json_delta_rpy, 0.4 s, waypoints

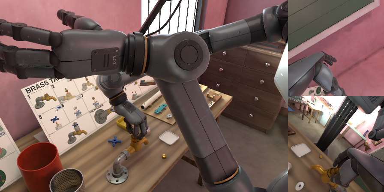R 549 -82 135, 1 1 -100, -92 39 0, 21, tips 17 28 123, 25 67 124, 6 64 124, -13 40 66. L 621 245 624, 93 -33 17, -33 -94 -2, 96, tips 17 13 122, 29 -106 123, 6 -107 125, -18 -107 121. Base. Camera 408 544 721, 14 -82 -55, -98 -17 0

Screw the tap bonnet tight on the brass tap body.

{"right": {"position": {"x": 0.1, "y": 0.0, "z": 0.8}, "rotation": {"roll": -0.5, "pitch": 0.5, "yaw": 11.0}, "grip": 0.15, "thumb": {"thumb_x": -0.1, "thumb_y": 3.8, "thumb_z": 0.0}, "index": {"index_x": -0.2, "index_y": -4.8, "index_z": 1.0}, "middle": {"middle_x": 0.0, "middle_y": -1.6, "middle_z": 0.3}, "ring": {"ring_x": -0.1, "ring_y": 0.0, "ring_z": 0.1}}, "left": {"position": {"x": -0.4, "y": -0.1, "z": 0.2}, "rotation": {"roll": 0.0, "pitch": -0.1, "yaw": -0.1}}}
